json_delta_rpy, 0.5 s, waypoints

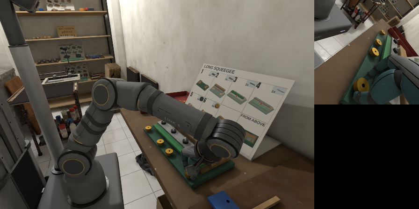R 388 -166 883, 0 0 -100, -10 100 0, 12, tips 13 22 104, 13 56 105, 6 37 61. Base. Camera 204 -505 1280, 24 88 -40, 96 -29 -5

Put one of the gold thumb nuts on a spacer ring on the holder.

{"arm": {"position": {"x": 13.7, "y": 8.8, "z": 36.7}, "grip": 0.00, "thumb": {"thumb_x": 1.0, "thumb_y": 9.2, "thumb_z": -1.6}, "index": {"index_x": 1.0, "index_y": -8.0, "index_z": -2.0}, "middle": {"middle_x": 0.0, "middle_y": 0.1, "middle_z": -5.6}}}
